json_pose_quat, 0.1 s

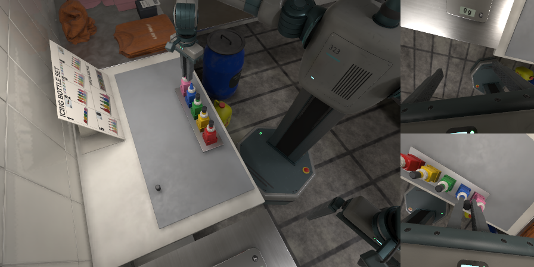R 406 -450 201, 1 -1 -100, 2 -100 1, 19. L 550 262 297, 0 0 -100, 0 -100 0, 128. Base. Camera 826 55 876, -35 -35 -87, -73 69 2
{"right": {"position": [0.406, -0.450, 0.201], "rotation": [0.004, 1.000, 0.008, 0.007], "gripper": 0.019}, "left": {"position": [0.550, 0.262, 0.297], "rotation": [0.000, -1.000, 0.000, 0.001], "gripper": 0.128}, "base": [0.000, 0.000, 0.000]}

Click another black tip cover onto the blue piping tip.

{"right": {"position": [0.397, -0.436, 0.187], "rotation": [0.001, 1.000, 0.009, 0.002], "gripper": 0.013}}
